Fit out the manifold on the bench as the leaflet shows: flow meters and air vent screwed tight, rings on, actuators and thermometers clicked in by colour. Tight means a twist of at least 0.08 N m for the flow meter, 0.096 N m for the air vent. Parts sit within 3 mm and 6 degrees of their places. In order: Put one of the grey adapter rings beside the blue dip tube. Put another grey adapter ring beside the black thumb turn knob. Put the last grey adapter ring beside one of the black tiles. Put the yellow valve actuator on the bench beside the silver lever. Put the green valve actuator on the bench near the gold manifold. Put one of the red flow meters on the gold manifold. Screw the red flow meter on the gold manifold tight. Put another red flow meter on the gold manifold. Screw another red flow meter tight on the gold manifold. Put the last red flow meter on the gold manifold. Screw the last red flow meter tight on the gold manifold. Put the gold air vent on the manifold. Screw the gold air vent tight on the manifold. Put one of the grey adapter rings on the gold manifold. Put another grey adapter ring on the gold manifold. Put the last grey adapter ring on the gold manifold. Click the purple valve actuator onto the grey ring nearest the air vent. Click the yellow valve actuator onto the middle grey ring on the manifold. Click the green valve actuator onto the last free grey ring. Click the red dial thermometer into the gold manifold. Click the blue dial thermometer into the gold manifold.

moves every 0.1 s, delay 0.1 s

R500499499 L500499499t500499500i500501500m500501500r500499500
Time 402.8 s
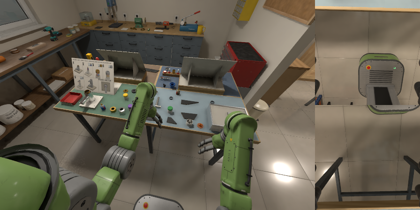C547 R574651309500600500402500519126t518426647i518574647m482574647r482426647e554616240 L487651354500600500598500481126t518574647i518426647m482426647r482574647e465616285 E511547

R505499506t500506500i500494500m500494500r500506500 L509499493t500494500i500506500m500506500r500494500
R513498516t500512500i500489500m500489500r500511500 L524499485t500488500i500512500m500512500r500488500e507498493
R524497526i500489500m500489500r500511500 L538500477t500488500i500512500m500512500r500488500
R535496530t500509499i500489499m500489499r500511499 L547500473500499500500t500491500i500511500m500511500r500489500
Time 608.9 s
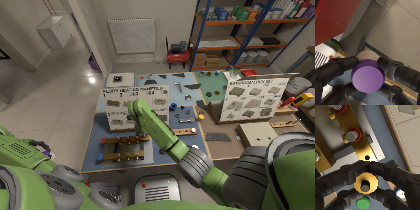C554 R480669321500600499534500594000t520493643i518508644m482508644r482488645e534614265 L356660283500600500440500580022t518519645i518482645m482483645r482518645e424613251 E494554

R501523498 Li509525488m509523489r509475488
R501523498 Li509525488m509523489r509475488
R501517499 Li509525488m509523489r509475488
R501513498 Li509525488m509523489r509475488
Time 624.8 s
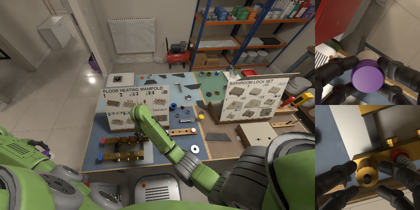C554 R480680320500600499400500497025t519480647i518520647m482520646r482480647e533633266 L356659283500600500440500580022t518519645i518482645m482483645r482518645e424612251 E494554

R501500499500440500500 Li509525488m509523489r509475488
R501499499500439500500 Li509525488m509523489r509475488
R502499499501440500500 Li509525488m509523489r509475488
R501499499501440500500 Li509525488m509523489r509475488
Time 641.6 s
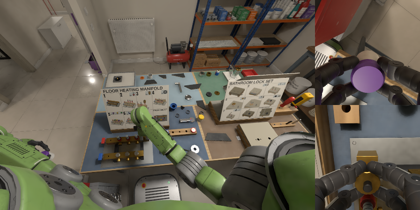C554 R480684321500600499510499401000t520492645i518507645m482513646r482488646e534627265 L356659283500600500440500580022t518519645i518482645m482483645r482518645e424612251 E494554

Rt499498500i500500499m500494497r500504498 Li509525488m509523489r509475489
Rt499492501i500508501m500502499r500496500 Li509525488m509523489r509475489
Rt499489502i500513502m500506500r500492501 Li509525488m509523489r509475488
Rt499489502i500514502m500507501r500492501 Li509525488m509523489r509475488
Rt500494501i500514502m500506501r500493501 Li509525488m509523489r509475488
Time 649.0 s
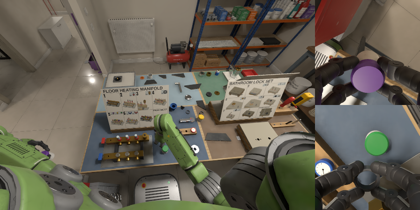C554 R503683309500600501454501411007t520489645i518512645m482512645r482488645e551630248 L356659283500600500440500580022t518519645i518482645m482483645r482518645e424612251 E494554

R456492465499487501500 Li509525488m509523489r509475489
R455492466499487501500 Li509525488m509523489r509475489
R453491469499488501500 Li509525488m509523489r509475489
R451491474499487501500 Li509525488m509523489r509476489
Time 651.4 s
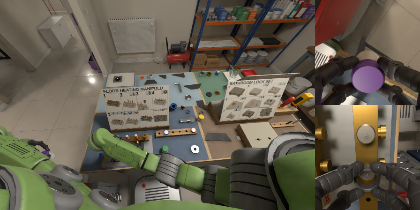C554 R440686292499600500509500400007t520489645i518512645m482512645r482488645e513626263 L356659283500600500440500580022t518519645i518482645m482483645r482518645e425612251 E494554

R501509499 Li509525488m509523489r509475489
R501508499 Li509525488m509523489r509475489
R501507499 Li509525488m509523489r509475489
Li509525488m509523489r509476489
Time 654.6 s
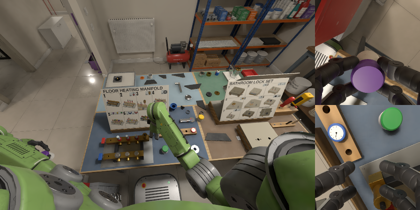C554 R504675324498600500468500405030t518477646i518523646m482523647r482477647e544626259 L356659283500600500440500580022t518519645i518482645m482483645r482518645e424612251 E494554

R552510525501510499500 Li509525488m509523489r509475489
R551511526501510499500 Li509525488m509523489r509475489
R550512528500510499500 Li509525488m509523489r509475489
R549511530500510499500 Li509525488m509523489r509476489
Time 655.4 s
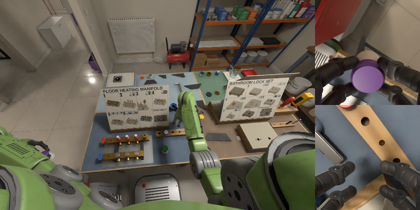C554 R541685350499600500443499418030t518477646i518523646m482523647r482477647e548627273 L356659283500600500440500580022t518519645i518482645m482483645r482518645e424612251 E494554

R535511545501509499500 Li509525488m509524489r509475489
R534511546501509499500 Li509525488m509523489r509475489
R533511546501510500500 Li509525488m509523489r509476489
R531511544502510500500 Li509525488m509523489r509476489
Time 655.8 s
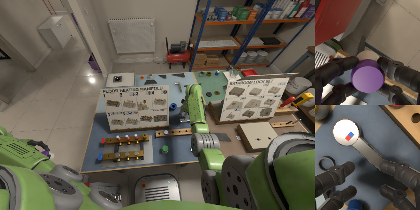C554 R555690369499600499433499426030t518477646i518523646m482523647r482477647e552623292 L356659283500600500440500580022t518519645i518482645m482483645r482518645e424612251 E494554

R528509539502508499500 Li509525488m509523489r509476489
R522506530502506499500 Li509525488m509523489r509475489
R513502516 Li509525488m509524489r509475489
R505501504501502500500 Li509525488m509524489r509475489
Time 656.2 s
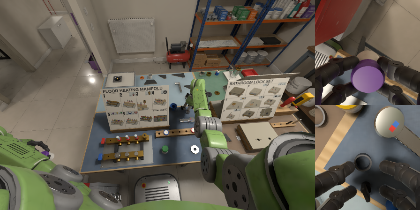C554 R563693381500600500427500432030t518477646i518523646m482523647r482477647e555618305 L356659282500600500440500580022t518519645i518482645m482483645r482518645e424612250 E494554

R501500499 Li509525488m509523489r509475489
Li509525488m509523489r509476489
Li509525488m509523489r509476489
Li509525488m509523489r509476489
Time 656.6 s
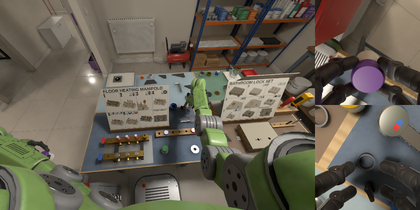C554 R563693382500600500426500433030t518477646i518523646m482523647r482477647e555618305 L356659283500600500440500580022t518519645i518482645m482483645r482518645e424612251 E494554

Li509525488m509523489r509475489
R500500500 Li509525488m509524489r509475489
Li509525488m509524489r509475489
Li509525488m509523489r509475489
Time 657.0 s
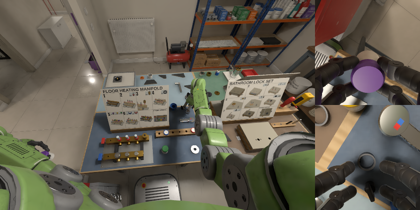C554 R563693382500600500426500433030t518477646i518523646m482523647r482477647e555618305 L356659283500600500440500580022t518519645i518482645m482483645r482518645e424612250 E494554

R501499499 Li509525488m509523489r509476489
Li509525488m509523489r509476489
R501500499t500499500i500501500r500499500 Li509525488m509523489r509476489
R502508499 Li509525488m509523489r509475489
R503519498 Li509525488m509524489r509475489
R503527498 Li509525488m509524489r509475489
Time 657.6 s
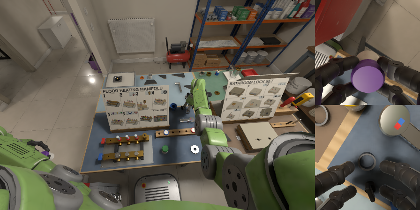C554 R564695382500600500426500433032t518476646i518524646m482523647r482476647e556618306 L356659283500600500440500580022t518519645i518482645m482483645r482518645e424612250 E494554

R503529498 Li509525488m509523489r509475489
R502524498 Li509525488m509523489r509476489
R501517498 Li509525488m509523489r509476489
R500508499 Li509525488m509523489r509476489
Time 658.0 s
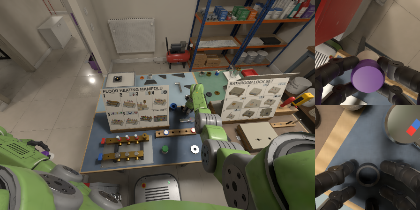C554 R564706381500600500426500433032t518476646i518524646m482523647r482476647e556618309 L356659283500600500440500580022t518519645i518482645m482483645r482518645e424612250 E494554

R500503499 Li509525488m509523489r509475489
Li509525488m509524489r509475489
Rm500501500 Li509525488m509524489r509475489
Rt500501500m500499500r500501500 Li509525488m509523489r509475489
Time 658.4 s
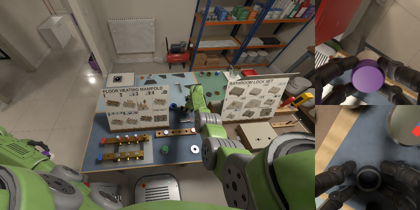C554 R564708382500600501426500433032t518476646i518524646m482523646r482476646e556618310 L356659283500600500440500580022t518519645i518482645m482483645r482518645e424612251 E494554

Rt500506500i500494500m500494500r500507500 Li509525488m509523489r509476489
Rt500512500i500489500m500489500r500512500 Li509525488m509523489r509476489
Rt500511500m500489500r500512500 Li509525488m509523489r509476489
Rt500502499i500498499m500498499r500503499 Li509525488m509523489r509475489
Rt500504498i500494498m500493497r500506497 Li509525488m509524489r509475489
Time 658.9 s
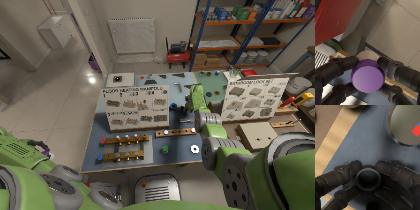C554 R564708382500600501426500433014t518486647i518516646m482515647r482485647e556618309 L356659283500600500440500580022t518519645i518482645m482483645r482518645e424612251 E494554

R500501498t500507497i500490496m500489495r500511495 Li509525488m509524489r509475489
R500490498t500508497i500489496m500488496r500512496 Li509525488m509523489r509475489
R499475496 Li509525488m509523489r509476489
R495463488500498500500i500491497m500492497 Li509525488m509523489r509476489
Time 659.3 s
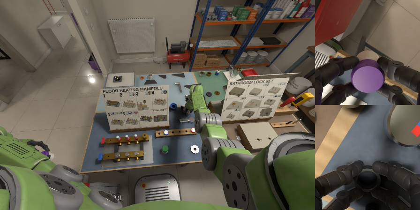C554 R564705381500600501426500433009t519488645i518513645m482511645r482487645e556619307 L356659283500600500440500580022t518519645i518482645m482483645r482518645e424612250 E494554

R487459475499495500500 Li509525488m509523489r509476489
R479466462499492500500i500491497 Li509525488m509523489r509475489
R475478454499491500500 Li509525488m509524489r509475489
R471488450499490500500 Li509525488m509524489r509475489
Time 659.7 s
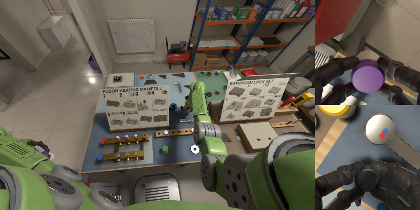C554 R558691371500600501432501427009t519488645i518513645m482511645r482488645e552625290 L356659282500600500440500580022t518519645i518482645m482483645r482518645e424612250 E494554

R470490450499489500500 Li509525488m509523489r509475489
R468491452499489500500 Li509525488m509523489r509476489
R466490453498489501500 Li509525488m509523489r509476489
R462490456498489501500e494498464 Li509525488m509523489r509476489
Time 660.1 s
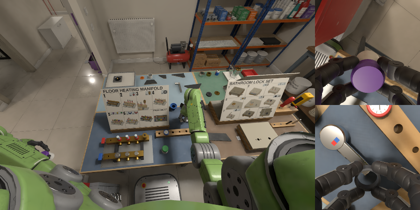C554 R546686351501600502443502418010t519487645i518513645m482512645r482488645e548628271 L356659283500600500440500580022t518519645i518482645m482483645r482518645e424612251 E494554

R459489459499489501500 Li509525488m509524489r509475489
R456489462499489500500 Li509525488m509524489r509475489
R454488466499490500500 Li509525488m509524489r509475489
R451488469499490501500 Li509525488m509523489r509476489
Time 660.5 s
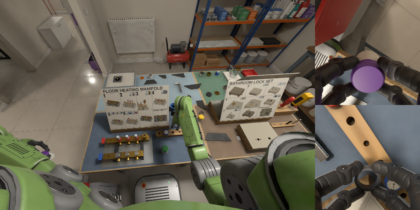C554 R528682335501600501456502410010t519487645i518513645m482512645r482488645e547627259 L356659283500600500440500580022t518519645i518482645m482483645r482518645e424612251 E494554

R450488471499489501500 Li509525488m509523489r509476489
R450489471499489501500 Li509525488m509523489r509476489
R450489472499490501500 Li509525488m509523489r509475489
R450491471499490501500 Li509525488m509524489r509475489
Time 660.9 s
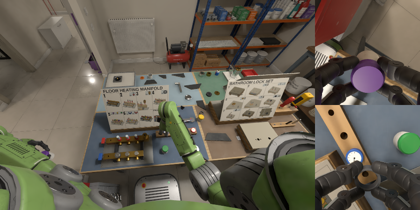C554 R508677323500600501470501405010t519487645i518513645m482512645r482488645e545626256 L356659283500600500440500580022t518519645i518482645m482483645r482518645e424612251 E494554

R449492471499489501500 Li509525488m509524489r509475489
R448493471499489501500 Li509525488m509523489r509475489
R448495472499489501500 Li509525488m509523489r509476489
R449496471499490501500i501491497m501491497r501508497 Li509525488m509523489r509476489
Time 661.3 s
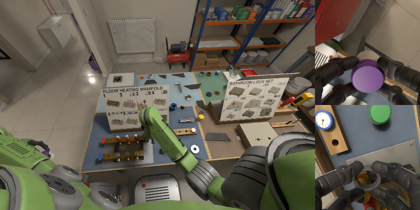C554 R487674312501600501484501401010t519487645i518513645m482512645r482488645e539626259 L356659283500600500440500580022t518519645i518482645m482483645r482518645e424612251 E494554

R449498471500489501500 Li509525488m509523489r509476489
R449498471500489501500e474495506 Li509525488m509524489r509475489
R449498471499490501500e471493506 Li509525488m509524489r509475489
R453498473499491501500 Li509525488m509524489r509475489
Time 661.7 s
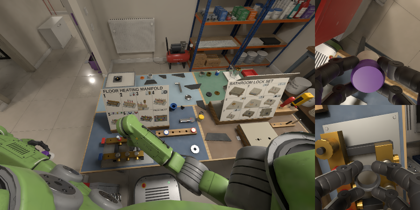C554 R466673300501600501499501400010t519487645i518513645m482512645r482488645e529624261 L356659283500600500440500580022t518519645i518482645m482483645r482518645e424612251 E494554

R459499477500491501500 Li509525488m509523489r509476489
R473498485 Li509525488m509523489r509476489
R489498493i501491496m501491496r501508497 Li509525488m509523489r509476489
Li509525488m509524489r509475489
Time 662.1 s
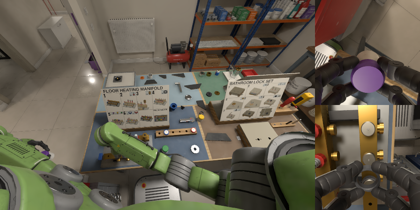C554 R452673293501600501509501400010t519487645i518513645m482512645r482488645e522622262 L356659283500600500440500580022t518519645i518482645m482483645r482518645e425612251 E494554

Ri501491496m501491496r501508497 Li509525488m509524489r509475489
R502500499500499501500i501492497m501491497r501508497 Li509525488m509524489r509475489
Ri501492497m501492497r501508497 Li509525488m509523489r509476489
R501503499i501492497m501492497r501508497 Li509525488m509523489r509476489
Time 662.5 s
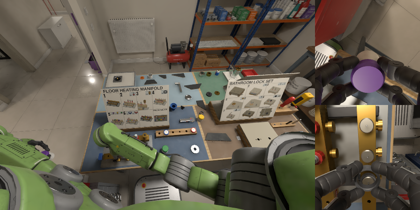C554 R452673293500600500510500400010t519487645i518513645m482512645r482488645e521623262 L356659283500600500440500580022t518519645i518482645m482483645r482518645e424612251 E494554

R505512499i501492497m501491497r501508497 Li509525488m509523489r509476489
R508521500t498506498i502492497m502491497r502508497 Li509525488m509524489r509475489
R509524500499500500500i502492497m502491497r502508497 Li509525488m509524489r509475489
R506522500i502492496m502491496r502508497 Li509525488m509524489r509475489
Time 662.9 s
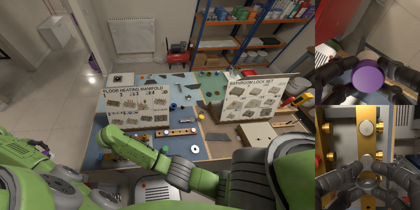C554 R454679293500600500510500400010t519487645i518513645m482512645r482488645e524626261 L356659283500600500440500580022t518519645i518482645m482483645r482518645e425612251 E494554

R503519499500500501500t499506498i502492497m502491497r502508497 Li509525488m509523489r509476489
R501515499i502492497m502491497r502508497 Li509525488m509523489r509476489
R501511499i502492497m502491497r502508497 Li509525488m509523489r509476489
R501509499i502492497m502491497r502508497 Li509525488m509524489r509475489
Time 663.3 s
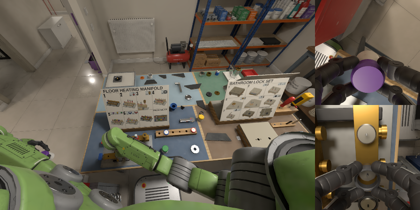C554 R454687293500600500510500400010t519487646i518513645m482512646r482488645e525628261 L356659283500600500440500580022t518519645i518482645m482483645r482518645e424612251 E494554

R501508499i502492497m502491496r502508497 Li509525488m509524489r509475489
R501508499i502492497m502491496r502508497 Li509525488m509524489r509475489
Ri502492497m502491496r502508497 Li509525488m509523489r509476489
Ri502492497m502492497r502508497 Li509525488m509523489r509476489
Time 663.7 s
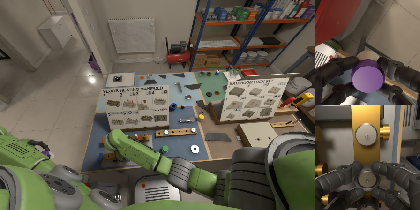C554 R454690293500600500510500400010t519487646i518513645m482512645r482488645e525629261 L356659283500600500440500580022t518519645i518482645m482483645r482518645e424612251 E494554

Ri502492497m502491497r502507497 Li509525488m509523489r509476489
Ri502492497m502491497r502507497 Li509525488m509524489r509475489
Rt499504499i501495498m501494498r501505498 Li509525488m509524489r509475489
Rt500501500i500499500m500499500r500501500 Li509525488m509524489r509475489
Rt500499500i500501500m500501500r500499500 Li509525488m509523489r509476489
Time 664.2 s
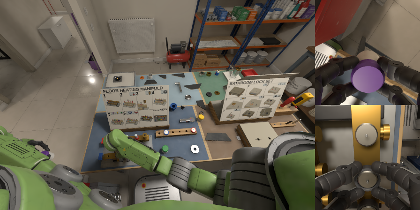C554 R454690293499600500510500400011t519487646i518513645m482512646r482488645e525629261 L356659283500600500440500580022t518519645i518482645m482483645r482518645e424612251 E494554

Rt500498500i500501500m500501500r500499500 Li509525488m509523489r509476489
Rt500497500i500502500m500502500r500498500 Li509525488m509523489r509476489
Rt500497500i500502500m500503500r500497500 Li509525488m509524489r509475489
Rt499492500i500507500m500508500r500492500 Li509525488m509524489r509475489
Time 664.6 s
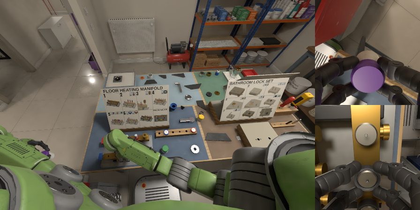C554 R454690293499600500510500400015t519485645i518515645m482514646r482485646e525629261 L356659283500600500440500580022t518519645i518482645m482483645r482518645e424612251 E494554

Rt499491501i500509501m500510501r500490501 Li509525488m509524489r509475489
Rt499494501i500511501m500511501r500489501 Li509525488m509523489r509476489
Rt500498501m500509501 Li509525488m509523489r509476489
R502495499i500502500m500502500r500498500 Li509525488m509523489r509476489
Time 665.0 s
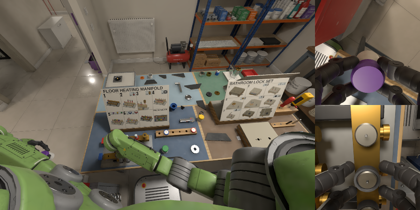C554 R454690293499600500510500400033t518476646i518525646m482525646r482475646e525629261 L356659283500600500440500580022t518519645i518482645m482483645r482518645e424612251 E494554

R502483499i500498500m500499500r500501500 Li509525488m509524489r509475489
R506472502500502500500m500497500r500502500 Li509525488m509524489r509475489
R518469510500507500500r500502500 Li509525488m509524489r509475489
R530473517500513499500 Li509525488m509523489r509476489
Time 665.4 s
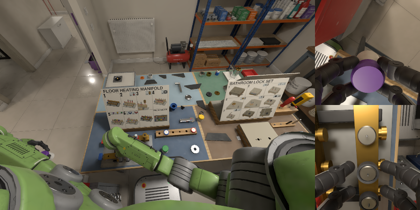C554 R456683294499600500508500400031t519477647i518524646m482524646r482476646e525628261 L356659283500600500440500580022t518519645i518482645m482483645r482518645e425612251 E494554

R539480523500517499500 Li509525488m509523489r509476489
R544486526500518499500 Li509525488m509523489r509476489
R546491527500519499500 Li509525488m509524489r509475489
R546493527500519499500 Li509525488m509524489r509475489
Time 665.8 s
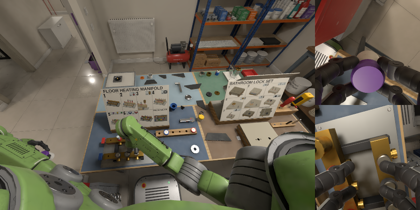C554 R473675305499600500481500402031t519477647i518523646m482523646r482477646e535626260 L356659283500600500440500580022t518519645i518482645m482483645r482518645e424612251 E494554

R546496527500519499500 Li509525488m509524489r509475489
R546498527500519499500 Li509525488m509523489r509476489
R546501527500520499500 Li509525488m509523489r509476489
R546502527501520499500 Li509525488m509523489r509476489
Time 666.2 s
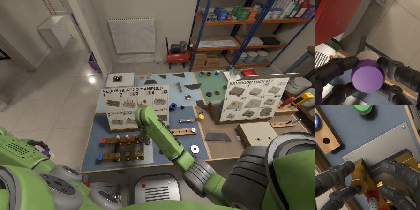C554 R491673316499600500455499410031t519477647i518523646m482523646r482477646e541627259 L356659283500600500440500580022t518519645i518482645m482483645r482518645e424612251 E494554

R546505527501519499500e509499500 Li509525488m509524489r509475489
R546506527500519499500 Li509525488m509524489r509475489
R546507527500519499500 Li509525488m509524489r509475489
R546507527500519499500 Li509525488m509523489r509476489
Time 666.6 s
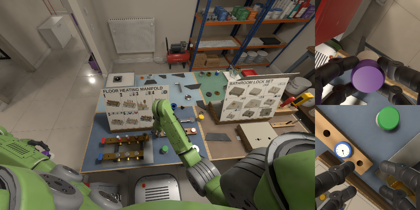C554 R509676328499600499433499426031t519477647i518523646m482523646r482477646e544627260 L356659283500600500440500580022t518519645i518482645m482483645r482518645e424612251 E494554

R546507527501519499500 Li509525488m509523489r509476489
R546507526501519499500 Li509525488m509523489r509476489
R546507526501519500500 Li509525488m509524489r509475489
R546507527501520500500 Li509525488m509524489r509475489
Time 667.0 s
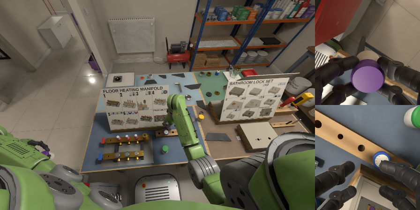C554 R528679339499600500416499446031t519477647i518523646m482523646r482477646e546628265 L356659283500600500440500580022t518519645i518482645m482483645r482518645e424612251 E494554

R546507527501519499500 Li509525488m509524489r509475489
R546507527500519499500 Li509525488m509524489r509476489
R546506527500519499500 Li509525488m509523489r509476489
R546506527501519499500 Li509525488m509523489r509476489
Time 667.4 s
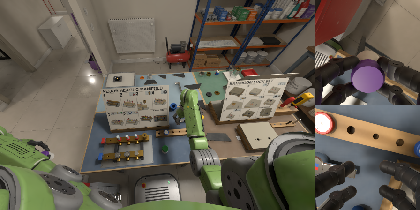C554 R546682351499600499404499471031t519477647i518523646m482523646r482477646e549629275 L356659283500600500440500580022t518519645i518482645m482483645r482518645e424612251 E494554

R545507526501519499500 Li509525488m509523489r509476489
R545507526501519499500 Li509525488m509524489r509475489
R545506526501519499500 Li509525488m509524489r509475489
R545506527501519500500 Li509525488m509524489r509475489
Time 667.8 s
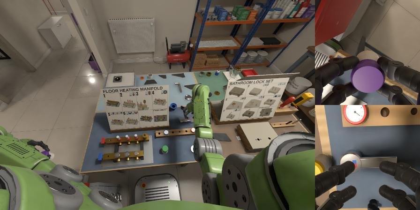C554 R564685362500600500400500498031t519477647i518523646m482523646r482477646e554627286 L356659283500600500440500580022t518519645i518482645m482483645r482518645e424612251 E494554

R545506527501519500500 Li509525488m509524489r509476489
R545506527501519499500 Li509525488m509523489r509476489
R545507527501519499500 Li509525488m509523489r509476489
R542508524501518499500 Li509525488m509523489r509476489
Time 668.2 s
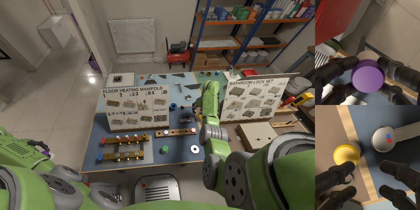C554 R582688373500600499403500525031t519477647i518523646m482523646r482477646e563622299 L356659283500600500440500580022t518519645i518482645m482483645r482518645e424612250 E494554

R532512518501513500500 Li509525488m509524489r509475489
R520513511501508500500 Li509525488m509524489r509475489
R508509505501504499500 Li509525488m509524489r509475489
Li509525488m509524489r509476489
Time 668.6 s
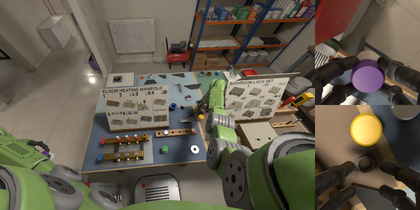C554 R591693379499600499407500538031t519477647i518523646m482523646r482477646e568617307 L355659282500600500440500580022t518519645i518482645m482483645r482518645e424612250 E494554

Li509525488m509523489r509476489
R500499498501500500500 Li509525488m509523489r509476489
Li509525488m509523489r509476489
Li509525488m509524489r509475489
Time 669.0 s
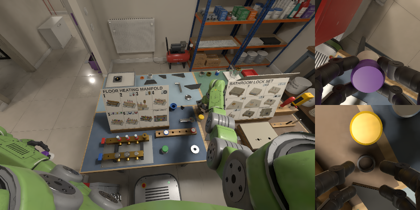C554 R592693379500600500408500538031t519477647i518523646m482523646r482477646e568618306 L356659283500600500440500580022t518519645i518482645m482483645r482518645e424612251 E494554

R501503500t500499500i500501500m500501500 Li509525488m509524489r509475489
R501513499 Li509525488m509524489r509475489
R501523499 Li509525488m509524489r509476489
R501529498 Li509525488m509523489r509476489
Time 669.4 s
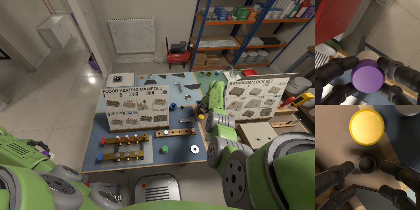C554 R592699379500600500408500538032t519476647i518524646m482524646r482477646e568617308 L356659283500600500440500580022t518519645i518482645m482483645r482518645e424612250 E494554

R501527499 Li509525488m509523489r509476489
R501521498 Li509525488m509523489r509476489
R501512499 Li509525488m509524489r509475489
R501505499 Li509525488m509524489r509475489
